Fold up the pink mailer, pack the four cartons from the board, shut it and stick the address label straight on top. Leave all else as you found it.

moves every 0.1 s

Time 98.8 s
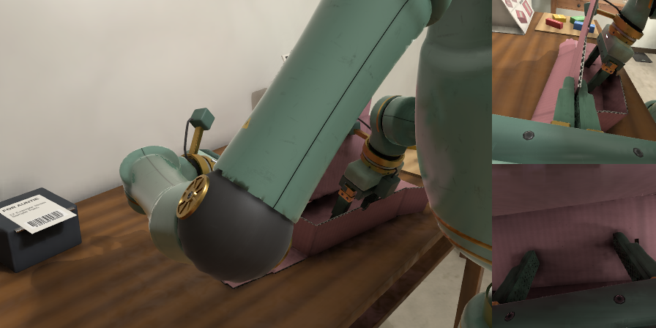C523 R551610458474593526573501568090e634570434 L513585437568529567569507428003e500550339

L503516497
L503517497
L502517498
L498499502499501501500
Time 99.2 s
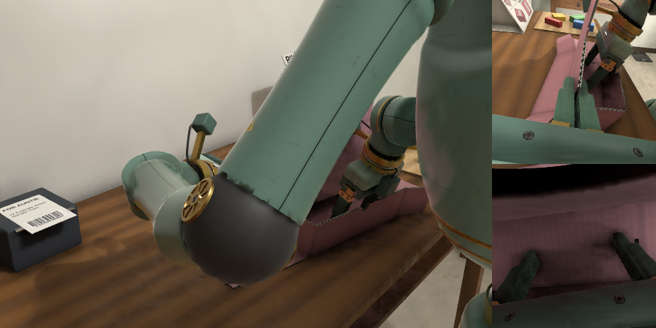C523 R551610458474593526573501568090e634570434 L513586436568529567569507428003e501551338

hold
L498500502
hold
hold
hold
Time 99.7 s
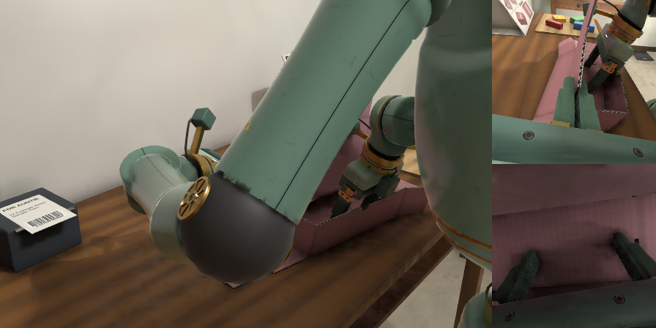C523 R551610458475593526573501568090e634570434 L513584437568529567568509427003e500550338

L500505500
L500507499
L500508499
L500509499
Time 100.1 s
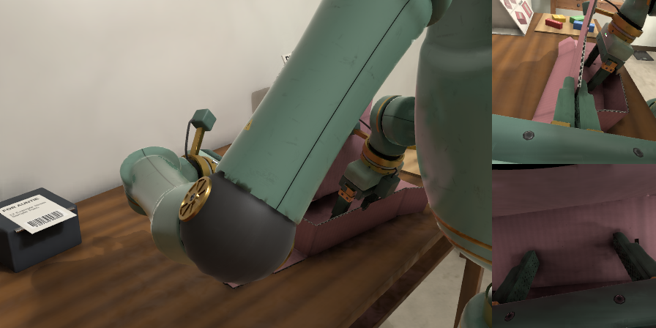C523 R551610458474593526573501568090e634570434 L513585437568529567568509427003e500550338

hold
L500508499
L500508499
L500509499
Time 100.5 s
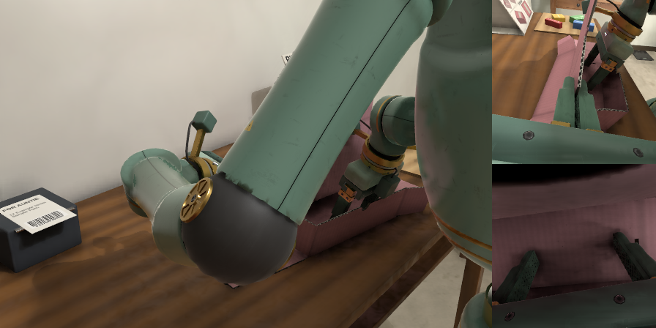C523 R551610458474593526573501568090e634570434 L513585437568529567568509427002e500551338

hold
hold
L500509499
hold
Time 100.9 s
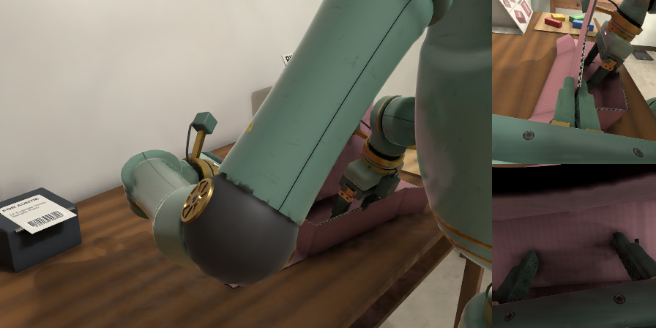C523 R551610458474593526573501568090e634570434 L513586436568529567568509427002e501551338

hold
hold
L499509500
hold
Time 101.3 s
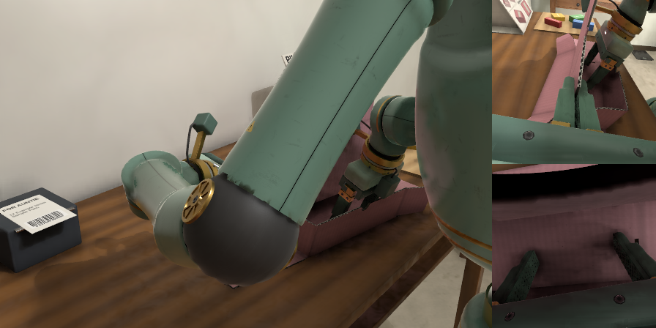C523 R551610458474593526573501568090e634570434 L513586436568529567568509427002e501551338

hold
L499509500
hold
hold
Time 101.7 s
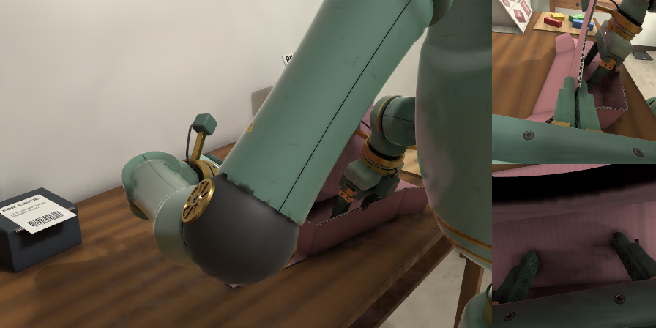C523 R551610458474593526573501568090e634570434 L513586436568529567568509427002e501551338

L499509500
hold
hold
L499509500
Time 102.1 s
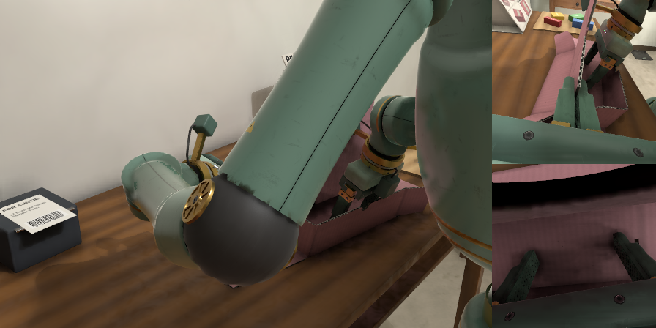C523 R551610458474593526573501568090e634570434 L513587436568529567568509427002e501551338

hold
hold
L499509501
hold
